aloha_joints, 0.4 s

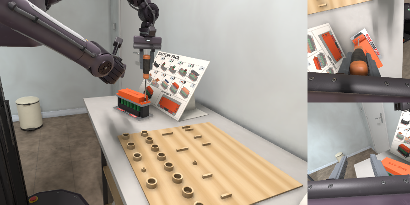R joints 57 78 -94 120 -5 44 65, 361 -81 252, 0 100 -9, 97 -2 -26, 52. L joints 114 -6 -122 72 -65 33 -110, 523 -50 239, 0 1 -100, -99 14 0, 29. Torso joints 843. Base. Camera 326 -893 389, 26 91 -34, 97 -26 5
[1.995, -0.111, -2.131, 1.249, -1.128, 0.584, -1.919, 0.26, 0.992, 1.358, -1.635, 2.099, -0.079, 0.773, 1.133, 0.47, 0.843, 0.000, 0.000, 0.000]

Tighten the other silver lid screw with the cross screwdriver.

[1.924, -0.068, -2.012, 1.218, -1.251, 0.494, -1.039, 0.00, 0.994, 1.363, -1.634, 2.104, -0.080, 0.773, 1.136, 0.47, 0.841, 0.000, 0.000, 0.000]
